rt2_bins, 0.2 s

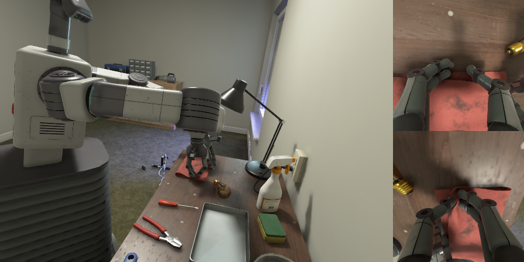R 537 -219 786, 4 -4 -100, -70 71 -5, 1, tips 0 -11 146, 12 6 148, -12 6 148. L 653 -184 786, 16 -41 -90, -74 -66 16, 30, tips 0 24 146, 12 -22 147, -12 -23 147. Camera 49 -885 1297, 54 77 -35, 83 -54 9

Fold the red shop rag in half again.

0 128 128 128 128 128 128 255 128 142 118 128 116 121 128 116 120 128 128 128 128 128 128 195 128 128 128 128 128 128 128 128 128
